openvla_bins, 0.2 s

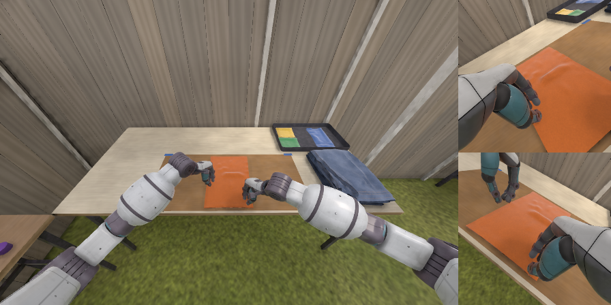R 93 236 769, -18 81 56, -25 -59 77, 10, tips 22 42 153, 30 73 154, 6 73 154. L -103 156 829, 19 80 58, -23 61 -76, 10, tips 22 -43 153, 30 -73 154, 5 -73 154. Base. Head 0 42. Camera 1549, 0 -74 -67

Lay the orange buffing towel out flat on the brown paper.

127 126 132 128 128 128 23 128 128 128 128 128 128 128 128 128 129 151 111 127 128 129 21 128 128 128 128 128 128 128 128 128 128 128 128 128 128
